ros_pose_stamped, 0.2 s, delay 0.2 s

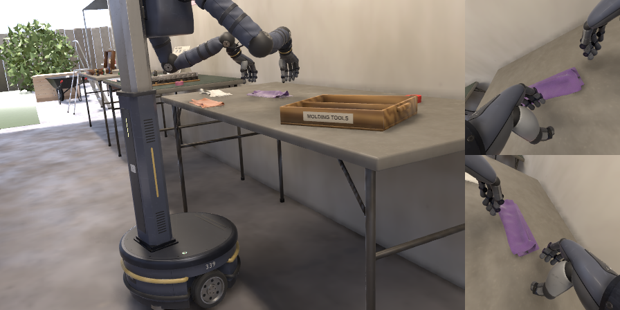R 547 -162 894, -3 4 -100, 85 52 0, 52, tips 15 13 125, 21 80 125, 4 80 126, -13 80 122, -28 82 109. L 475 16 893, 1 -6 -100, -98 -20 0, 51, tips 15 -14 125, 21 -80 125, 4 -80 125, -13 -80 122, -28 -82 109. Base. Camera -854 -1693 1086, 56 79 -25, 80 -59 -8
right_pose: {position: {x: 0.5473, y: -0.1620, z: 0.8942}, orientation: {x: -0.487, y: -0.873, z: -0.013, w: 0.023}}
right_gripper: {position: 0.0518}
right_thumb: {thumb_x: 0.0146, thumb_y: 0.0134, thumb_z: 0.1245}
right_index: {index_x: 0.0210, index_y: 0.0802, index_z: 0.1253}
right_middle: {middle_x: 0.0041, middle_y: 0.0802, middle_z: 0.1255}
right_ring: {ring_x: -0.0127, ring_y: 0.0801, ring_z: 0.1217}
right_little: {little_x: -0.0280, little_y: 0.0824, little_z: 0.1093}
left_pose: {position: {x: 0.4755, y: 0.0156, z: 0.8932}, orientation: {x: 0.773, y: -0.633, z: 0.022, w: 0.020}}
left_gripper: {position: 0.0511}
left_thumb: {thumb_x: 0.0148, thumb_y: -0.0139, thumb_z: 0.1245}
left_index: {index_x: 0.0209, index_y: -0.0799, index_z: 0.1252}
left_middle: {middle_x: 0.0041, middle_y: -0.0801, middle_z: 0.1254}
left_ring: {ring_x: -0.0128, ring_y: -0.0802, ring_z: 0.1219}
left_little: {little_x: -0.0277, little_y: -0.0823, little_z: 0.1093}
base: {forward: 0.0000, left: 0.0000, turn_left: 0.000}

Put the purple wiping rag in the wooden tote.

right_pose: {position: {x: 0.5509, y: -0.1427, z: 0.8925}, orientation: {x: -0.459, y: -0.888, z: -0.011, w: 0.024}}
right_gripper: {position: 0.0500}
right_thumb: {thumb_x: 0.0146, thumb_y: 0.0144, thumb_z: 0.1245}
right_index: {index_x: 0.0210, index_y: 0.0799, index_z: 0.1253}
right_middle: {middle_x: 0.0041, middle_y: 0.0792, middle_z: 0.1255}
right_ring: {ring_x: -0.0127, ring_y: 0.0803, ring_z: 0.1217}
right_little: {little_x: -0.0279, little_y: 0.0825, little_z: 0.1093}
left_pose: {position: {x: 0.4963, y: 0.0380, z: 0.8924}, orientation: {x: 0.691, y: -0.723, z: 0.018, w: 0.021}}
left_gripper: {position: 0.0505}
left_thumb: {thumb_x: 0.0149, thumb_y: -0.0143, thumb_z: 0.1247}
left_index: {index_x: 0.0210, index_y: -0.0789, index_z: 0.1252}
left_middle: {middle_x: 0.0041, middle_y: -0.0791, middle_z: 0.1254}
left_ring: {ring_x: -0.0127, ring_y: -0.0795, ring_z: 0.1219}
left_little: {little_x: -0.0277, little_y: -0.0825, little_z: 0.1092}
base: {forward: 0.0000, left: 0.0000, turn_left: -0.001}
